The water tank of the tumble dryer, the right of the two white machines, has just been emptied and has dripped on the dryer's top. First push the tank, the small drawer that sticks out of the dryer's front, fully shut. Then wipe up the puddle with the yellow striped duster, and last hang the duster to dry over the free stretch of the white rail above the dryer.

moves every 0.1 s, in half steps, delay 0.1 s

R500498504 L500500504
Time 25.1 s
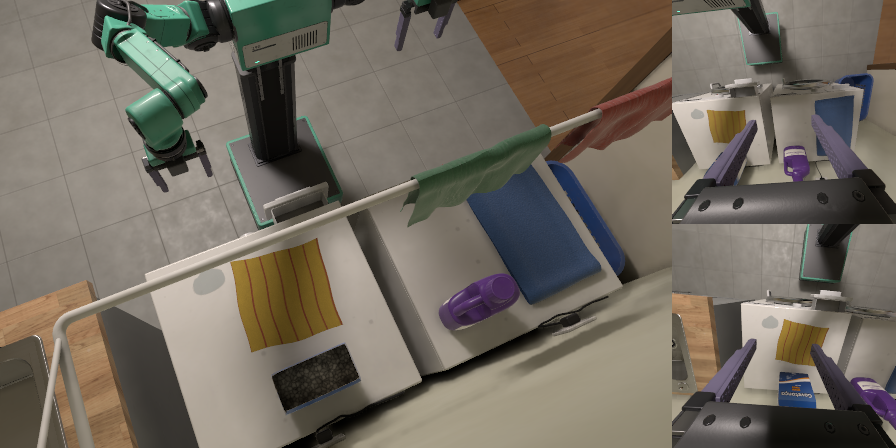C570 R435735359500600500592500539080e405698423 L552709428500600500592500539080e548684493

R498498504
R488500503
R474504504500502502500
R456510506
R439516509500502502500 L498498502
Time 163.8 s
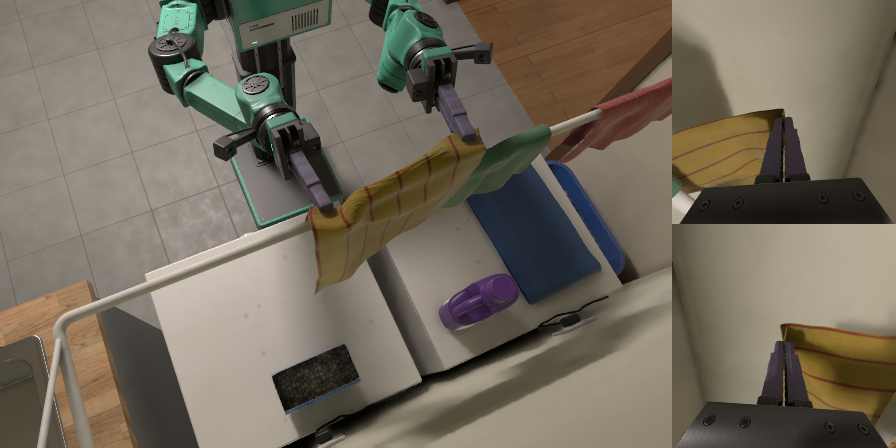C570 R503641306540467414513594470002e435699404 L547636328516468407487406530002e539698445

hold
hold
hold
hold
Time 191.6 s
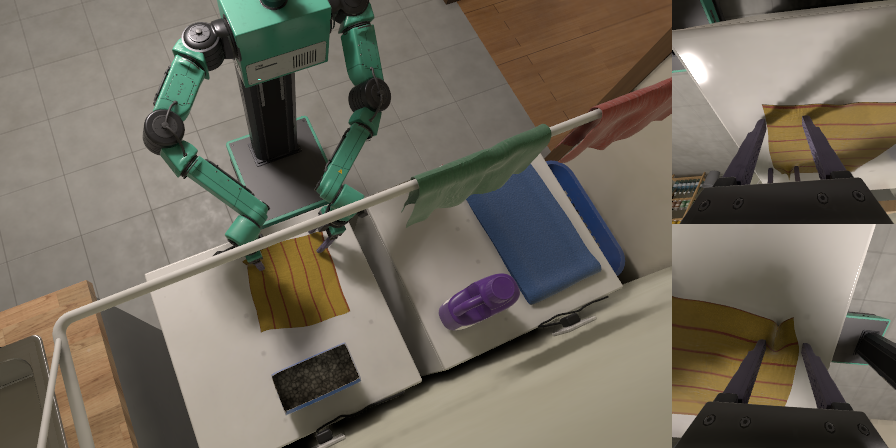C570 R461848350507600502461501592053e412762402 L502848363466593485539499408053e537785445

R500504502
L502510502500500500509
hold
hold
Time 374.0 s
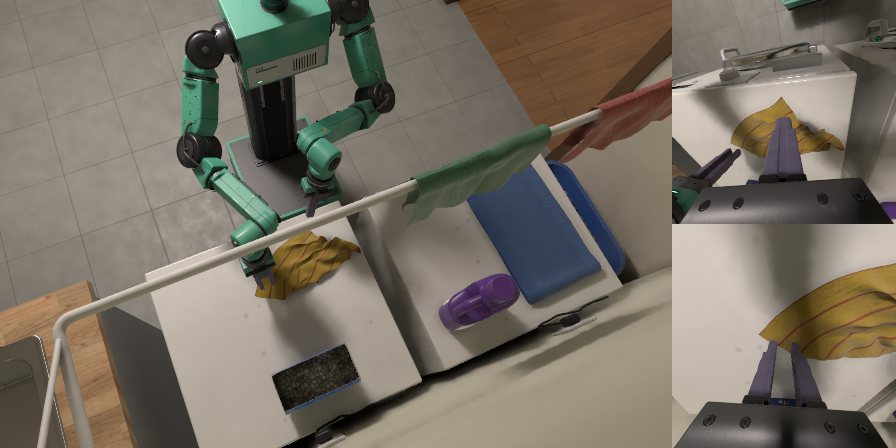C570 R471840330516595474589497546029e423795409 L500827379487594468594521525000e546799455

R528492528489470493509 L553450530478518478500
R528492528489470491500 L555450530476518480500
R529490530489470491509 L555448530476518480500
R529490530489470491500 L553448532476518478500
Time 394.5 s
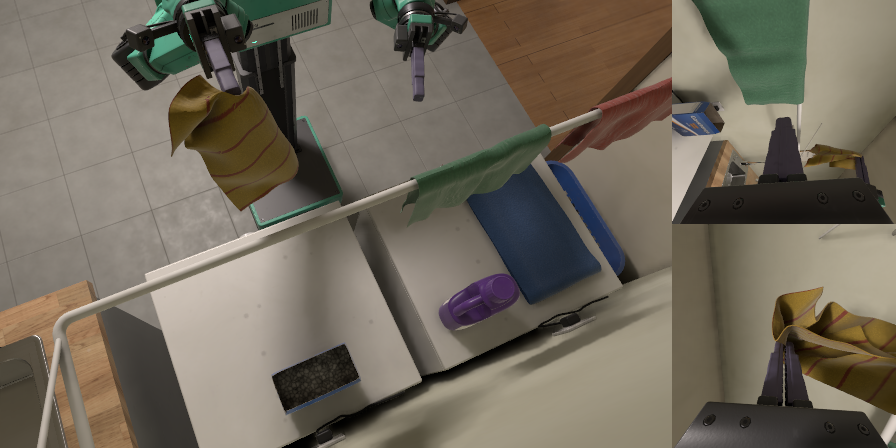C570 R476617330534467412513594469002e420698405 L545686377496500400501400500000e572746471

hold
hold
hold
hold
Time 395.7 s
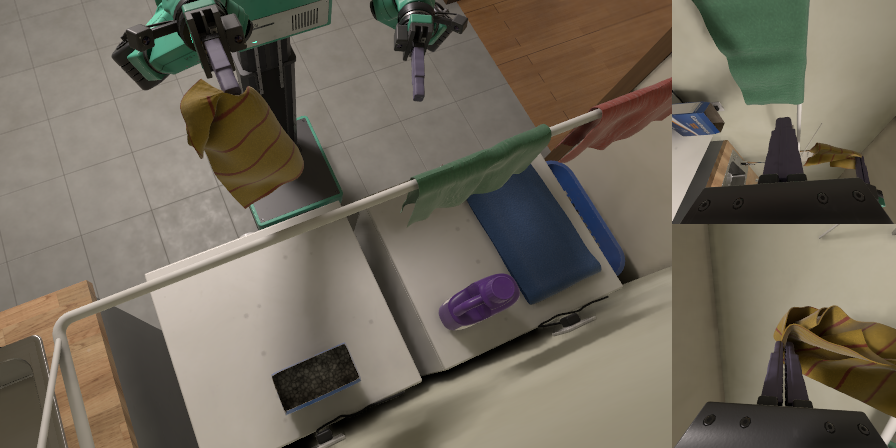C570 R477617330534466412513594469002e420698405 L545686377496500400501400500000e572746471

hold
hold
hold
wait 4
R500498504501496492500
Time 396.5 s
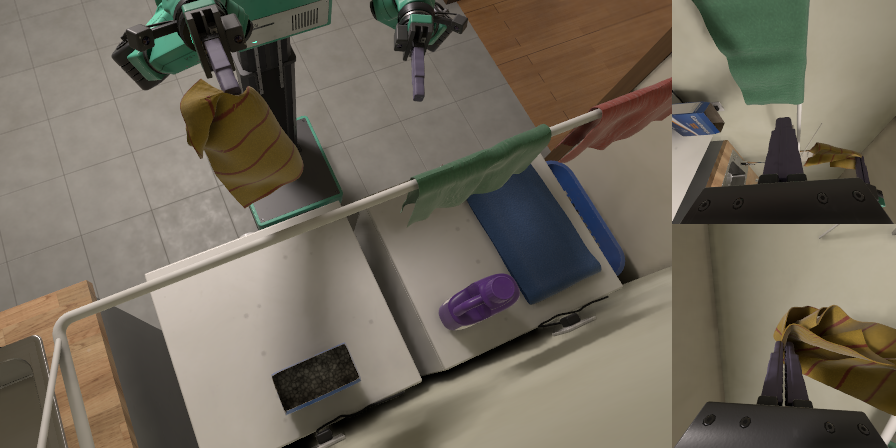C570 R477617330534466412513594469002e420698405 L545686377496500400501400500000e572746471

R502498502504492482500
R506498501508490475500
R506498500510488471500
R506500500511486469500e510504497
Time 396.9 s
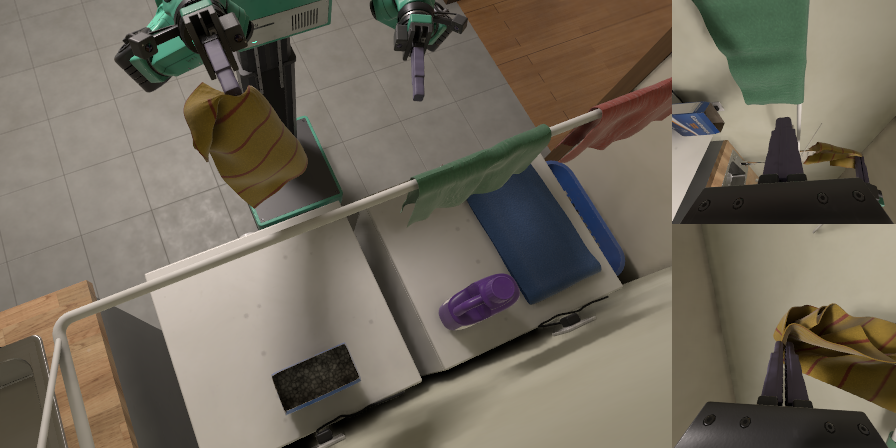C570 R477617329534466412529592475002e422699404 L545686377496500400501400500000e572746471

R504498502509486469500
R502498502509486469500
R504498500511486469500 L498498504
R504498500511486469500
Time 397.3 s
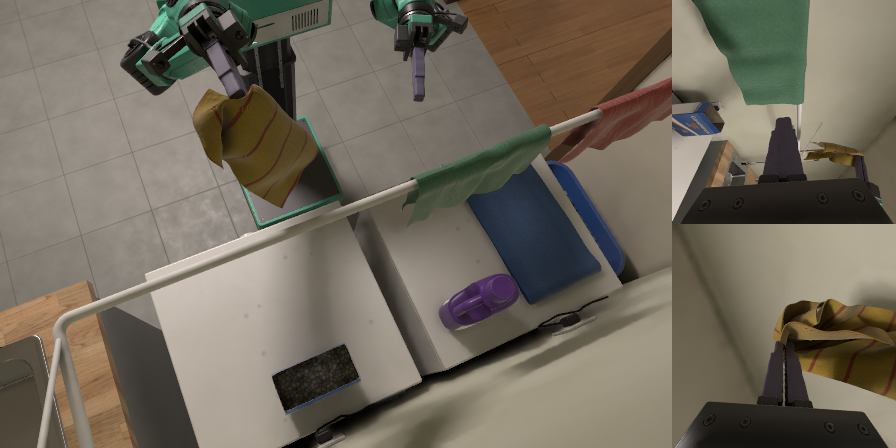C570 R479617329535465413552584487002e424700403 L545686377496500400501400500000e572746471

R504498500509486469500
R504498500509486469500
R504498500510488471500
R504498502508490475500
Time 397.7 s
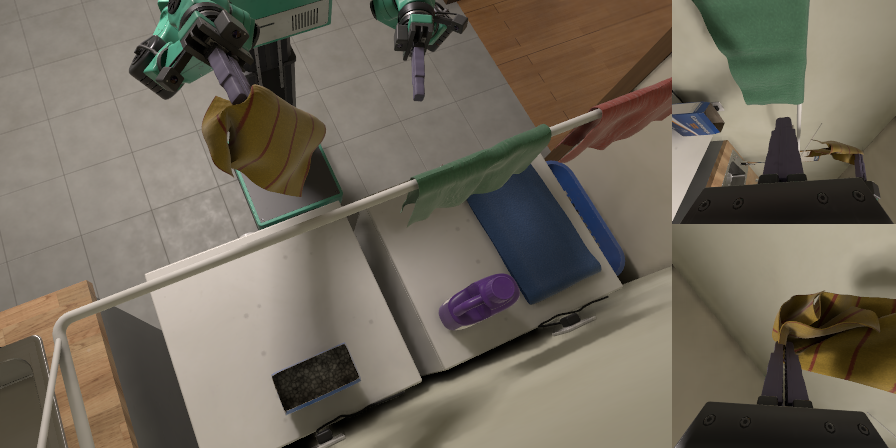C570 R480617328536463414571571500002e427702402 L545686377496500400501400500000e572746471

R502498502506492481500
R500498504
hold
R496498504500500498500
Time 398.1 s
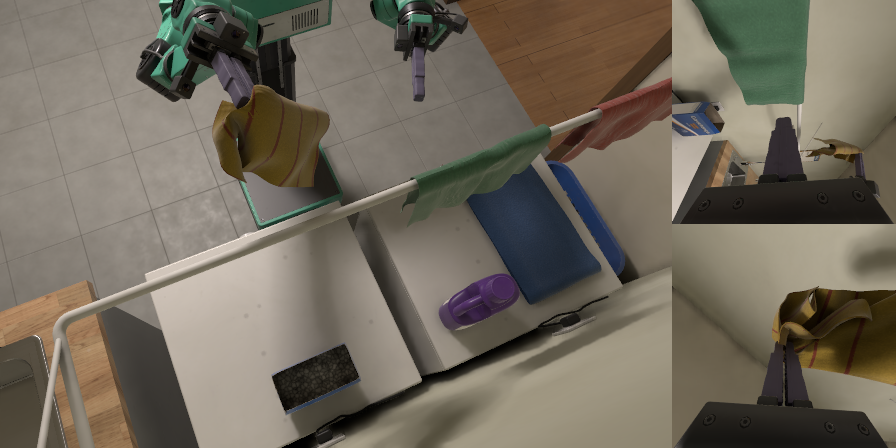C570 R481617327536463414578563506002e429703402 L545686377496500400501400500000e572746471

hold
hold
hold
hold
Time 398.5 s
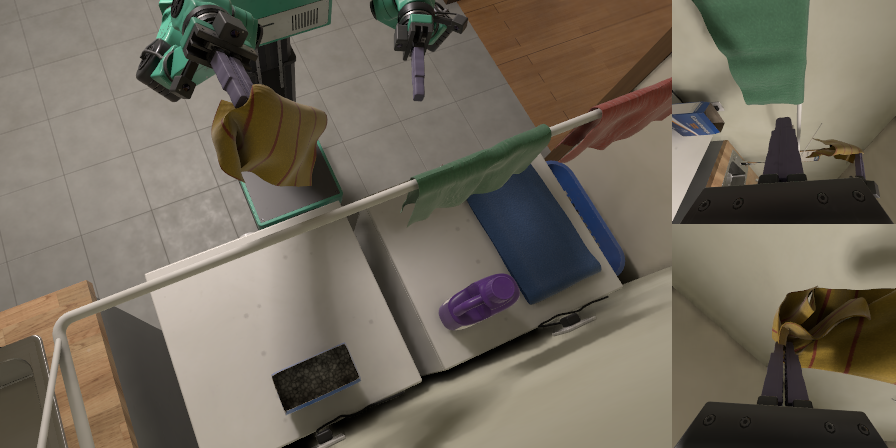C570 R480617327536463414578562506002e429703402 L545686377496500400501400500000e572746471

hold
hold
hold
hold
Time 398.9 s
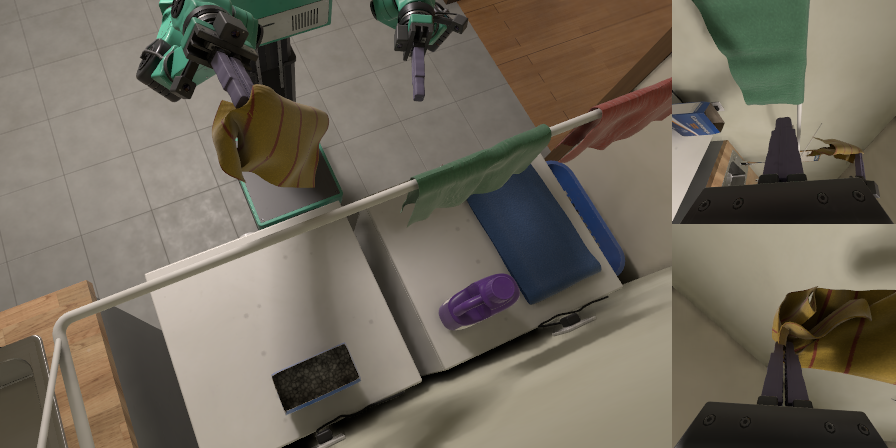C570 R480617327536463414578562506002e429703402 L545686377496500400501400500000e572746471

hold
hold
hold
hold
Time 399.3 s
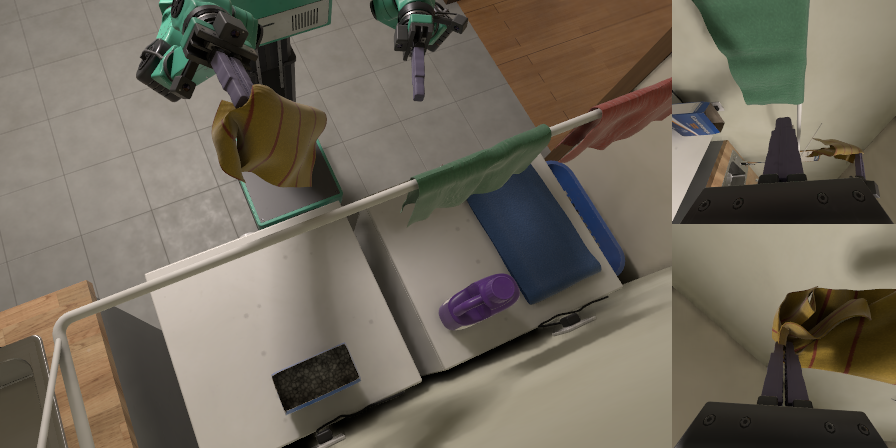C570 R480617327536463414578562506002e429703402 L545686377496500400501400500000e572746471

hold
hold
hold
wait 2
R504500496497502508500
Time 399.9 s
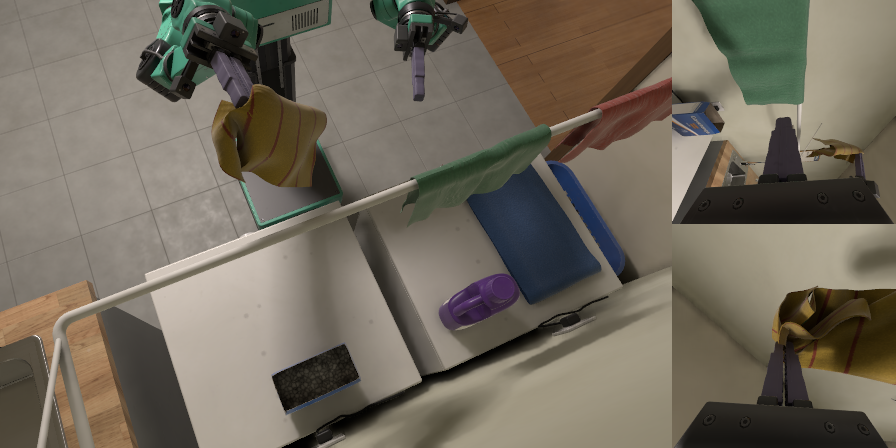C570 R480617327536463414578562506002e429703402 L545686377496500400501400500000e572746471

R507502485493506517500
R508502479492510523500
R510504475490512527500
R512504475490512529500
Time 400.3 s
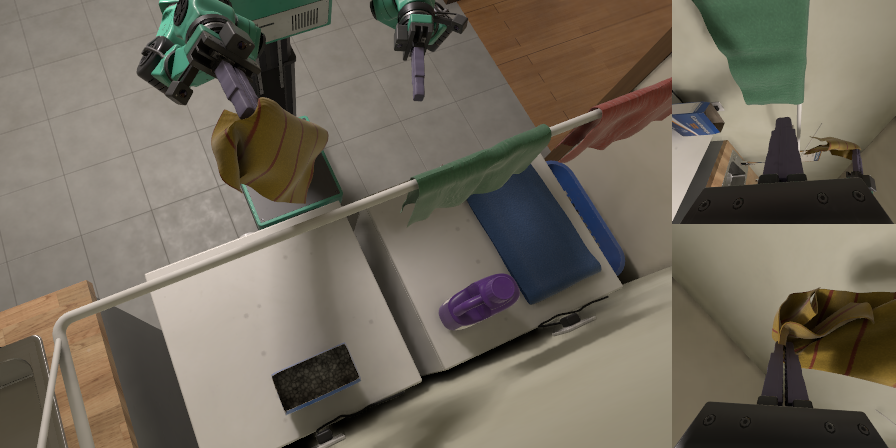C570 R482618322536464414567574497002e430701403 L545686377496500400501400500000e572746471

R512504475490510527500
R512504475490510527500
R510504475488512529500
R510504477488512529500
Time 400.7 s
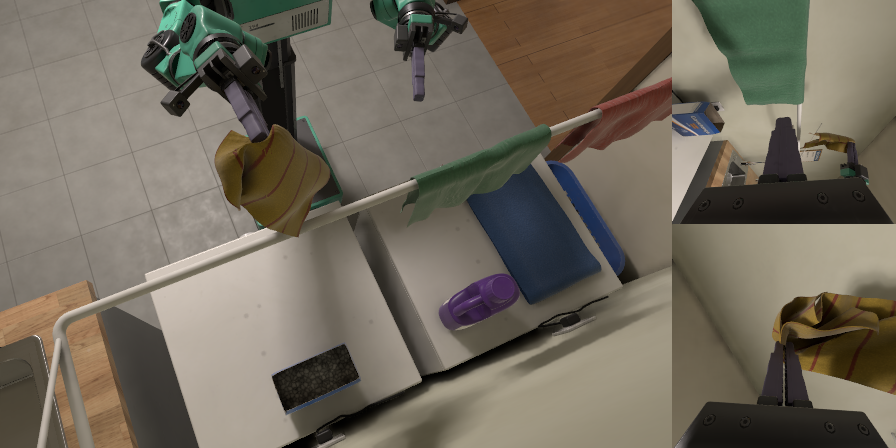C570 R485620316537465414549586486002e434697404 L545686377496500400501400500000e572746471

R510504477490510525500
R508504481494508521500
R505502490495506516500
R502500498497504508500
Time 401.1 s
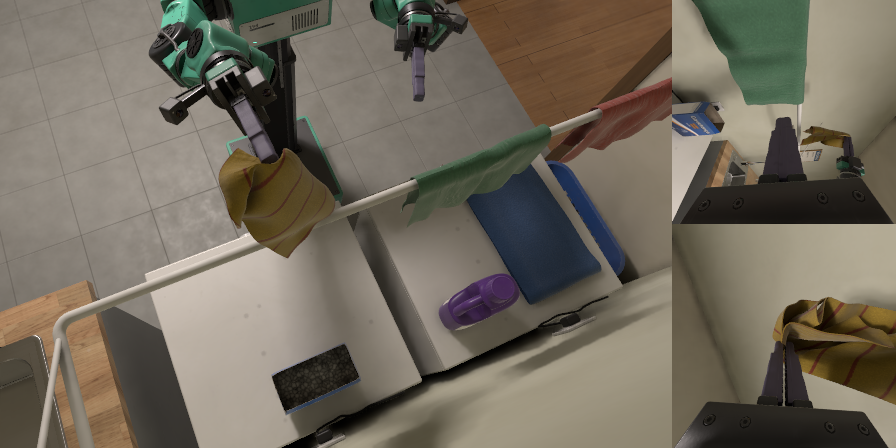C570 R488621311537466413533592478002e438694406 L545686377496500400501400500000e572746471

hold
hold
hold
hold
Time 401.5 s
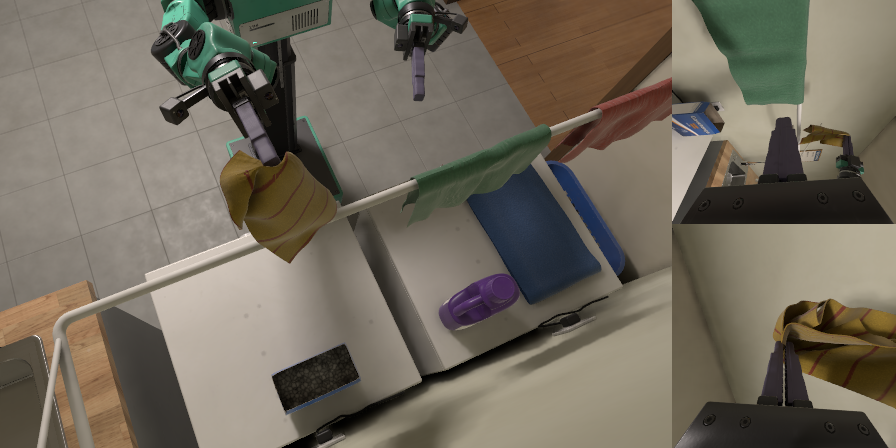C570 R488621310537466413532592478002e438694406 L545686377496500400501400500000e572746471

hold
R496498504
R497498506
hold
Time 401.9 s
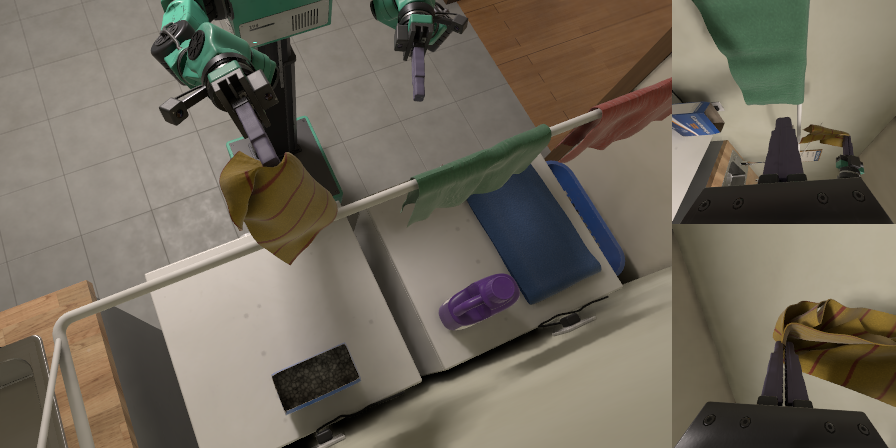C570 R488621310537466413532592478002e438694406 L545686377496500400501400500000e572746471

hold
hold
hold
hold
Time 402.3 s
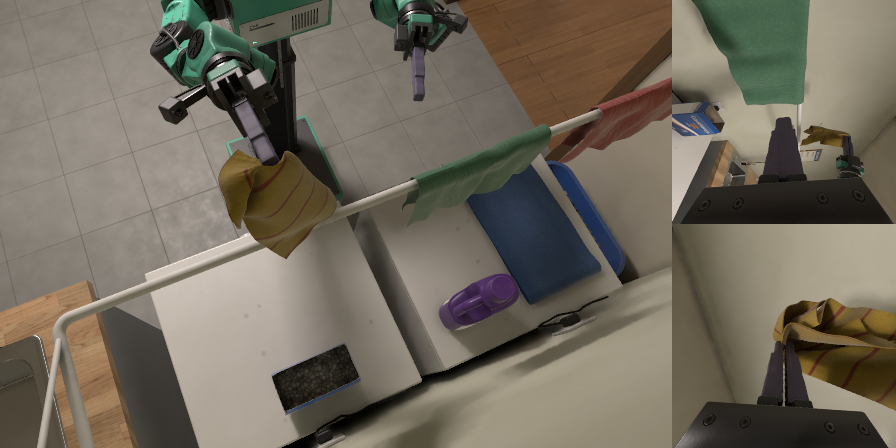C570 R487621311536466413532592478002e438694406 L545686377496500400501400500000e572746471

hold
hold
hold
hold
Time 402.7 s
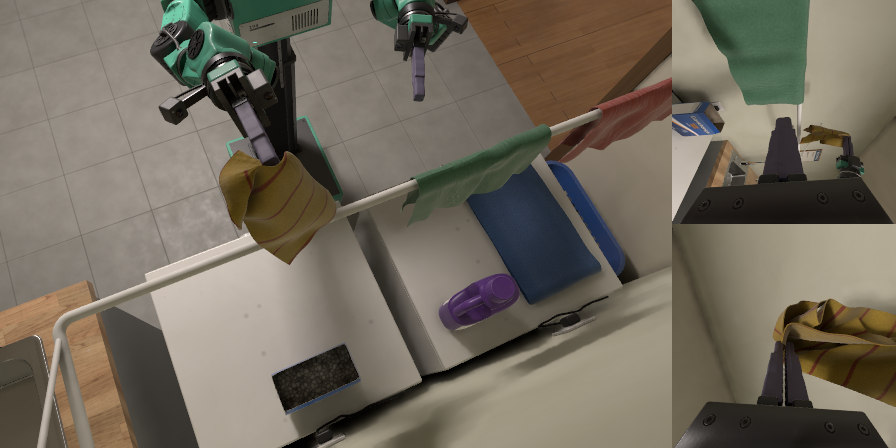C570 R487621311537466413532592478002e438694406 L545686377496500400501400500000e572746471

hold
hold
hold
hold
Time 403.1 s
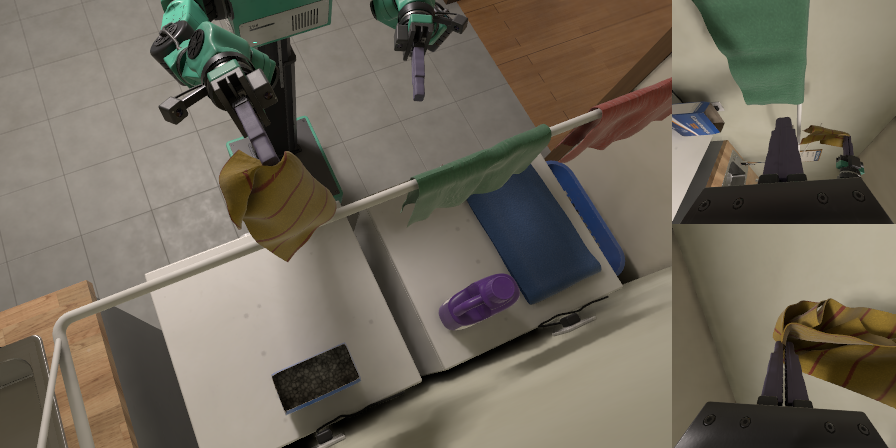C570 R487621311537466413532592478002e438694406 L545686377496500400501400500000e572746471

hold
hold
hold
hold
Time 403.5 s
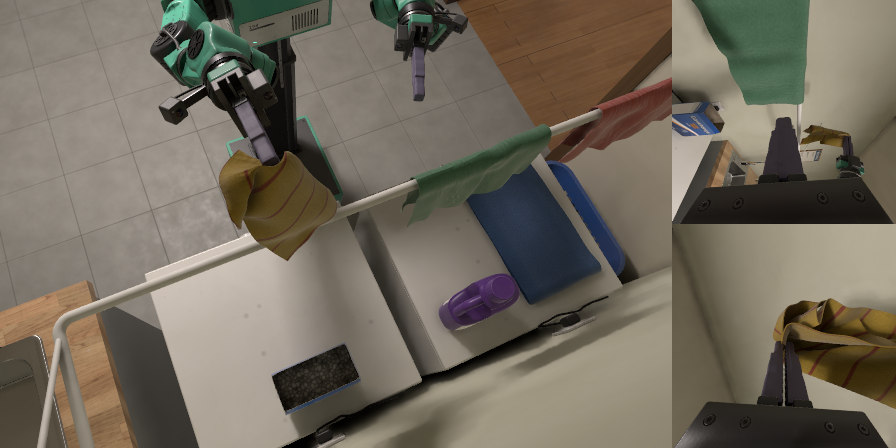C570 R487621311537466413532592478002e438694406 L545686377496500400501400500000e572746471

hold
hold
hold
hold
hold
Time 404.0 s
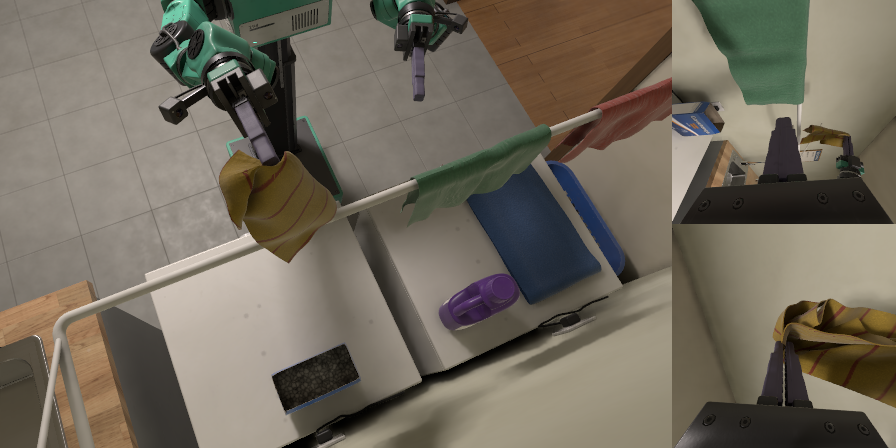C570 R487621311537466413532592478002e438694406 L545686377496500400501400500000e572746471

hold
hold
R498512502502500504500
R498524500505502508500
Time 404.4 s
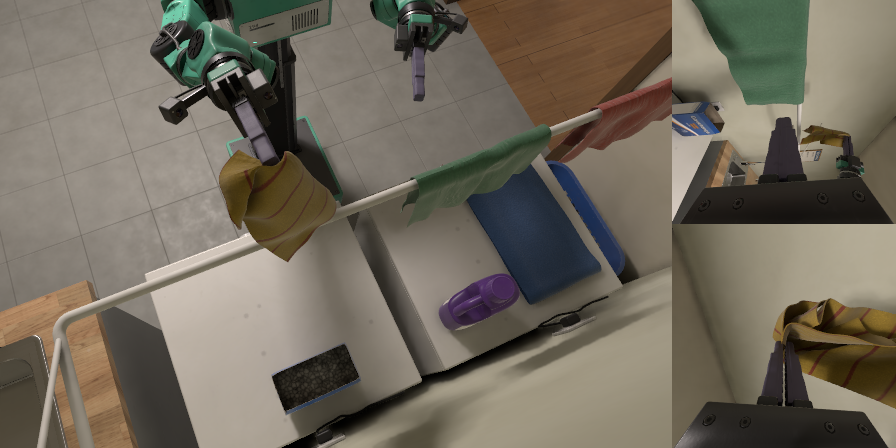C570 R488622310537467413531592478002e437695406 L545686377496500400501400500000e572746471

R500528498507502509500
R500528496507502509500
R498526498507502507500
R496526498507500507500
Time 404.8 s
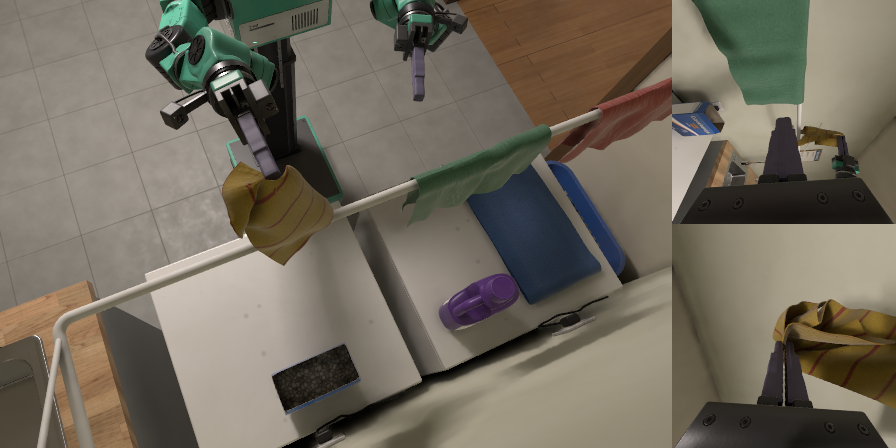C570 R488628309537474411525595482002e435696405 L545686377496500400501400500000e572746471

R492526497507500509500
R486524495507502509500
R477520492507502509500
R475518492507500509500
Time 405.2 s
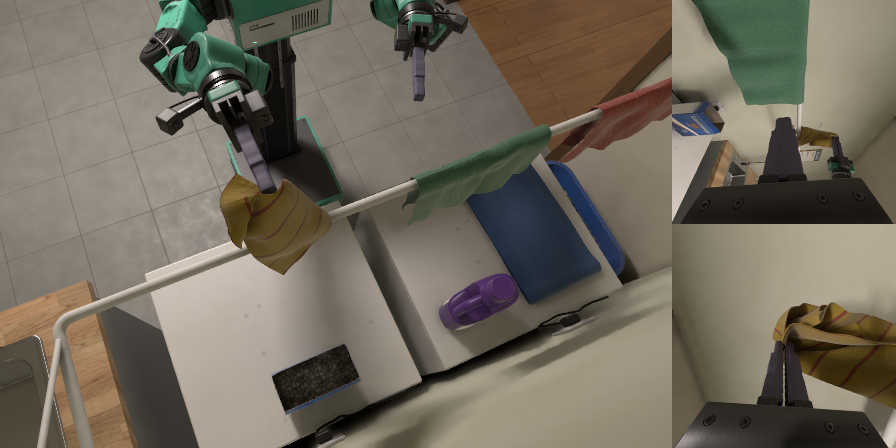C570 R485633307538481410518597487002e432697404 L545686377496500400501400500000e572746471

R473518492507500507500
R473518492507502507500e482496503
R473518492507502507500
R473520494507500507500
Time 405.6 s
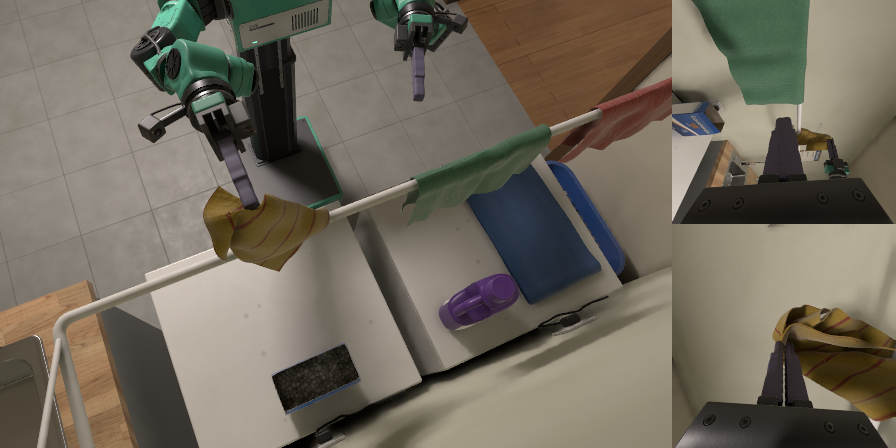C570 R479638304538488408513599492002e427697404 L545686377496500400501400500000e572746472

R477524494507500509500
R477524494507500509500
R478522496507500507500
R480522496507500507500
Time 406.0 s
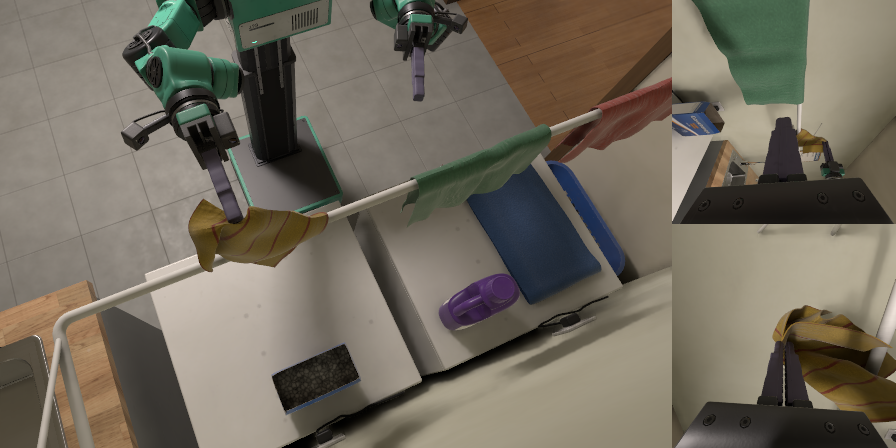C570 R474643302539495408506600497002e424697404 L545686377496500400501400500000e572746472

R488514499
hold
hold
hold
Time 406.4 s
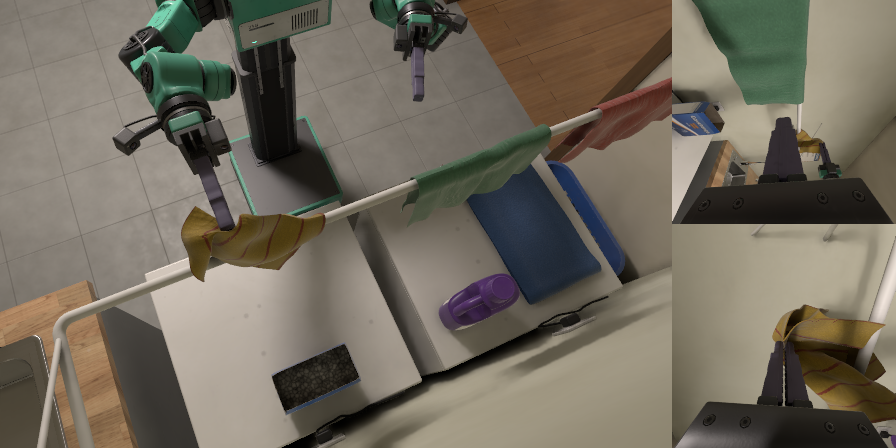C570 R473645301539497408504600499002e423698404 L545686377496500400500400500000e572746472

hold
hold
R500496504
hold
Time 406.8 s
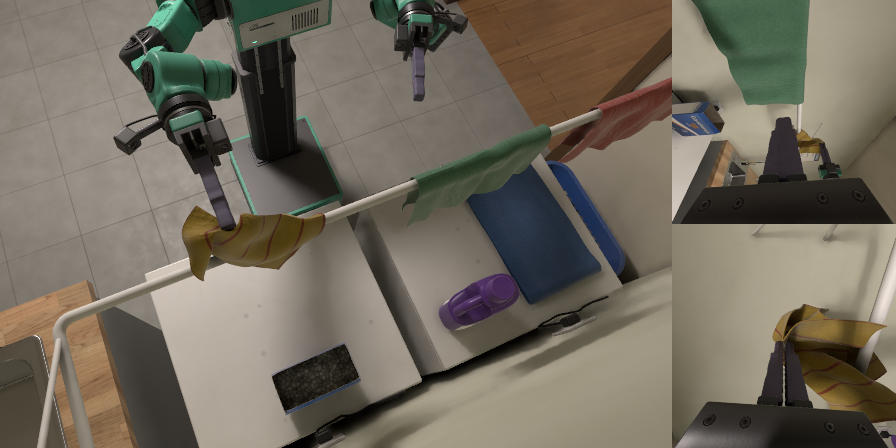C570 R473645301539497408504600499002e423697404 L545686377496500400501400500000e572746472

hold
hold
hold
hold
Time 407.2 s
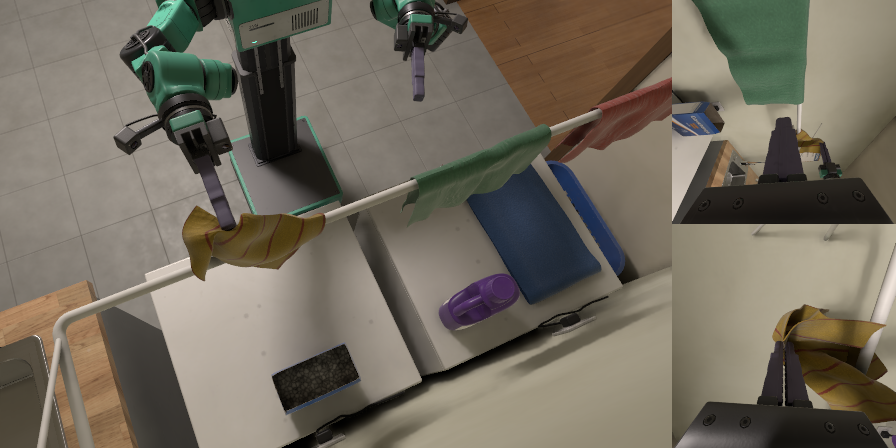C570 R473645301539497408504600499002e423697404 L545686377496500400501400500000e572746472

hold
hold
hold
hold
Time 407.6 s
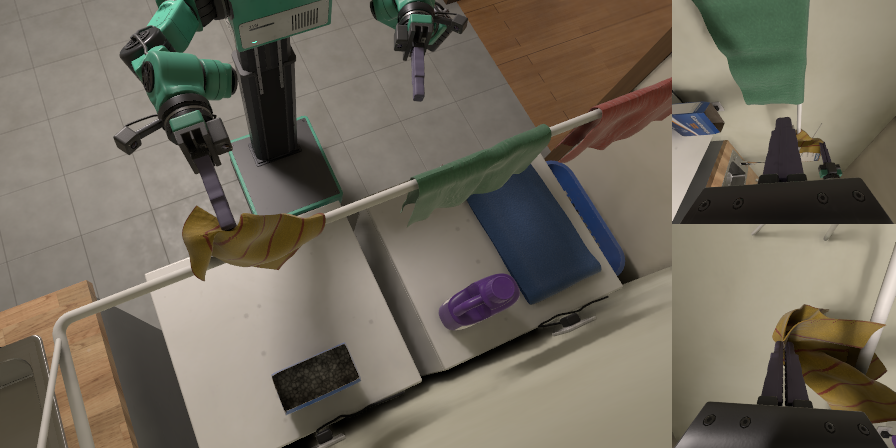C570 R473645301539497408504600499002e423697404 L545686377496500400501400500000e572746472

hold
R488502505502500502500
R476504506504500506500
R470506506504500506500
R470510504506500505500
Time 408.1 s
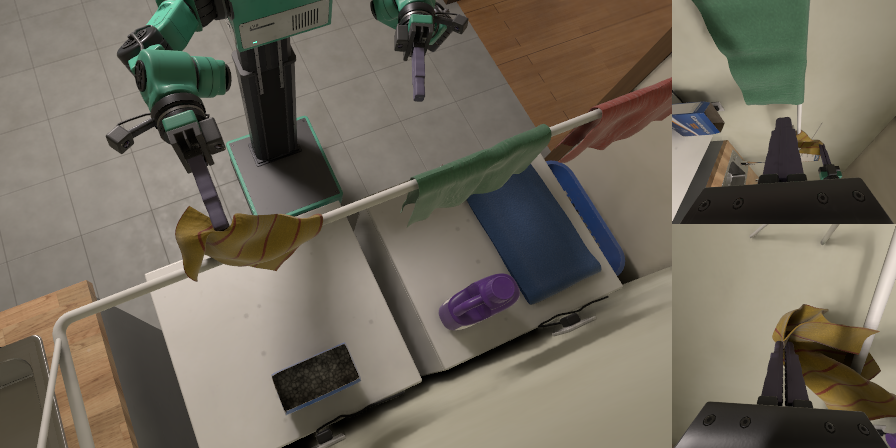C570 R469646302539500408502600501002e421697405 L545686377496500400501400500000e572746472

R470512502508500505500
R474512502506500505500
R476516500508500505500
R478518498508500505500
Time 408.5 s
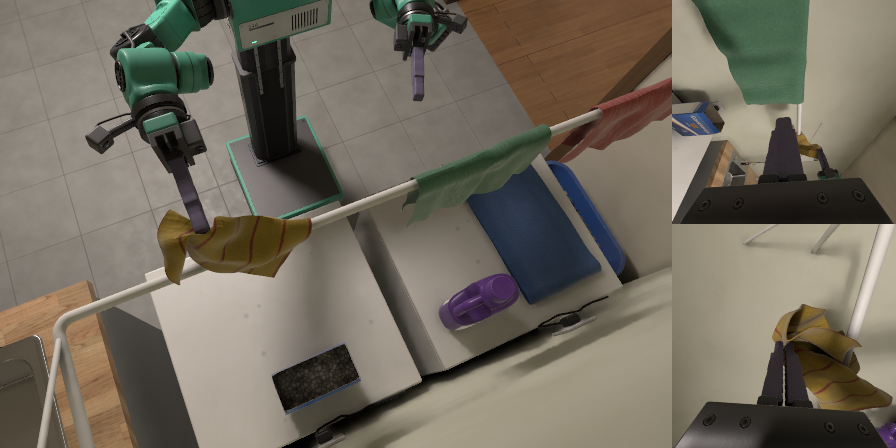C570 R463649301539507408498600507002e419697405 L545686377496500400500400500000e572746472

R480518498508500505500
R480520498510500505500
R482522498510500505500
R486520499508502505500
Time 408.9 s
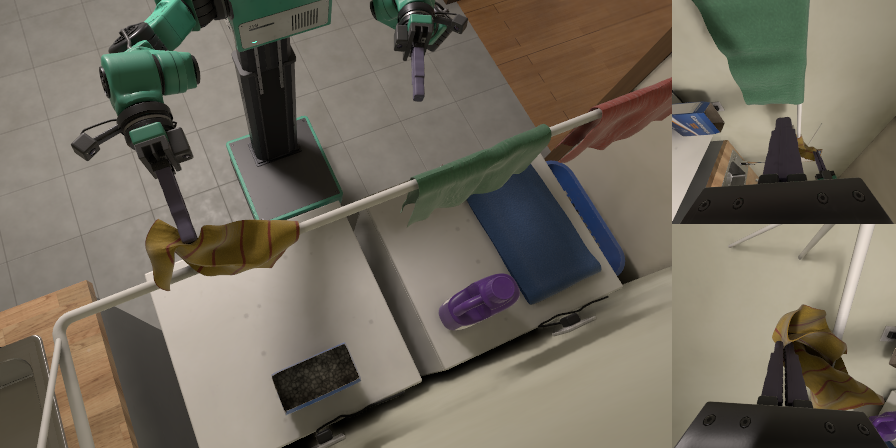C570 R459654299539515409494599514002e419696406 L545686377496500400501400500000e572746472

R490512501506502503500
hold
hold
hold
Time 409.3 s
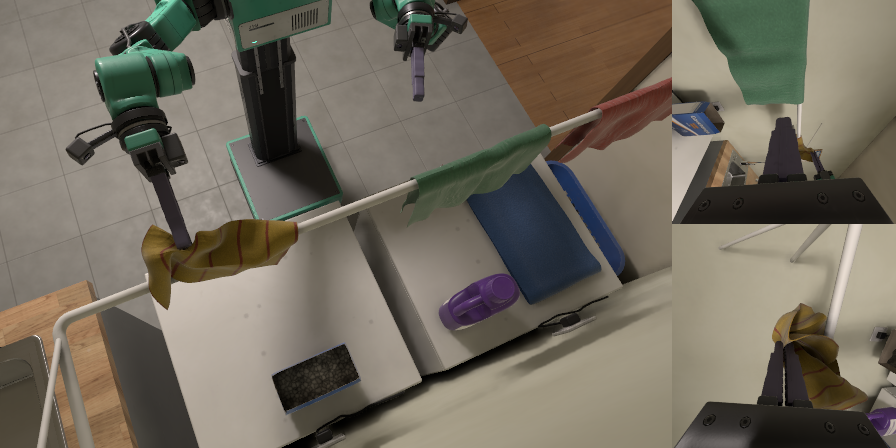C570 R458655299538518409493598517002e420695406 L545686377496500400501400500000e572746472

hold
hold
hold
hold
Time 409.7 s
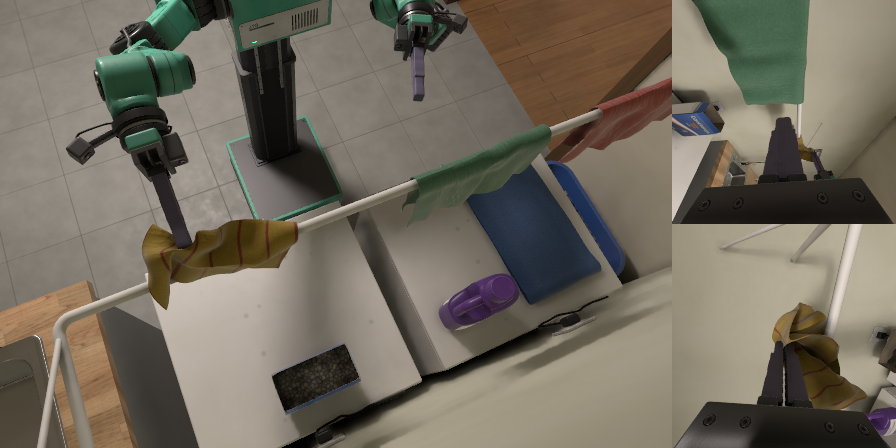C570 R458655299538518409493598517002e420695406 L545686377496500400501400500000e572746472

hold
hold
hold
hold
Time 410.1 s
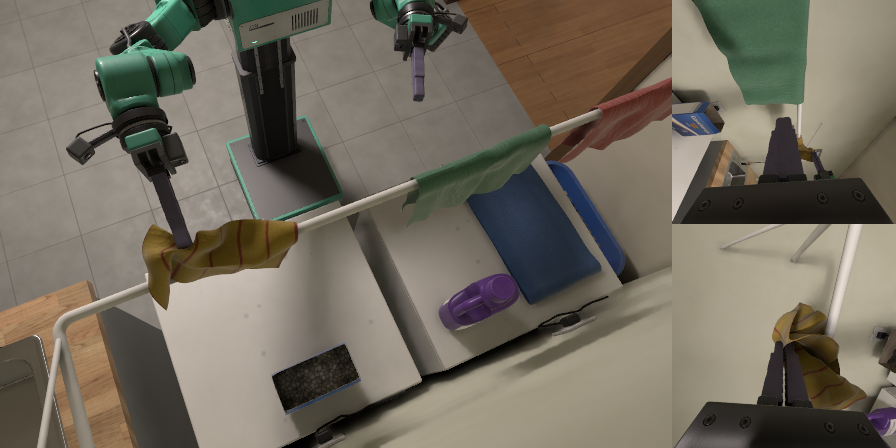C570 R458655299538518409493598517002e420695406 L545686377496500400501400500000e572746472

hold
hold
hold
hold
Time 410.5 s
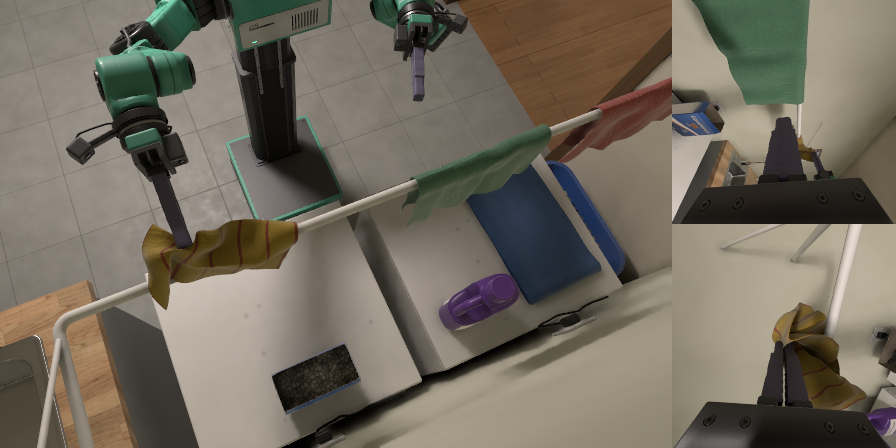C570 R458655299538518409493598517002e420695406 L545686377496500400501400500000e572746472

hold
hold
hold
R495496514
